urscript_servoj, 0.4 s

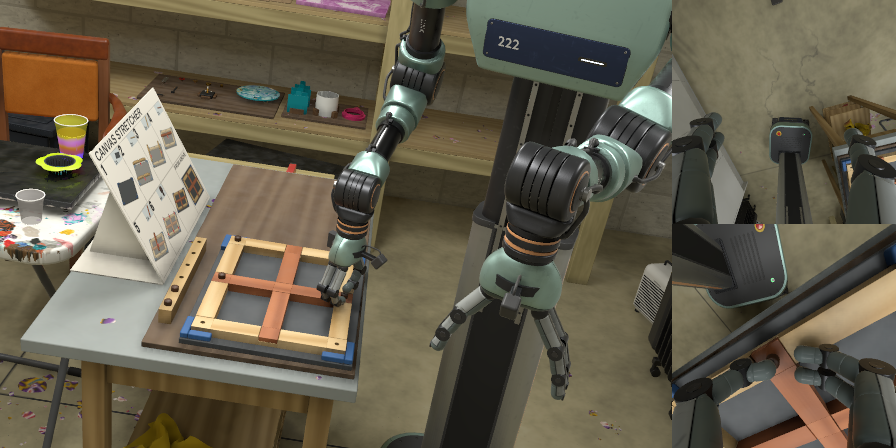R joints -37 8 104 7 -67 12, 177 -275 45, -1 0 -100, 98 -17 -1, 16, tips 0 -16 125, 12 17 130, -12 17 130. L joints 51 -15 51 -10 -103 100, 638 95 340, 0 0 -100, 0 -100 0, 126, tips 0 75 145, 12 -74 147, -12 -74 147. Torso joints 933. Base. Camera 1463 177 891, -84 -32 -45, -41 90 13
servoj([-0.6544, 0.1388, 1.8189, 0.1205, -1.1699, 0.2125]) # right
rq_move(222) # right
set_thumb([0.000, -0.016, 0.125]) # right
set_index([0.012, 0.017, 0.130]) # right
set_middle([-0.012, 0.017, 0.130]) # right
servoj([0.8935, -0.2678, 0.8921, -0.1716, -1.8014, 1.7423]) # left
rq_move(0) # left
set_thumb([0.000, 0.075, 0.145]) # left
set_index([0.012, -0.074, 0.147]) # left
set_middle([-0.012, -0.074, 0.147]) # left
set_torso([0.933])
set_base([0.000, 0.000, 0.0000])

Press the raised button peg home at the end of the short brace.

servoj([-0.6447, 0.1364, 1.7827, 0.1200, -1.1378, 0.2082]) # right
rq_move(209) # right
set_thumb([0.000, -0.023, 0.134]) # right
servoj([0.9029, -0.2679, 0.8773, -0.1703, -1.7971, 1.7455]) # left
set_torso([0.931])
set_base([0.000, 0.000, 0.0002])
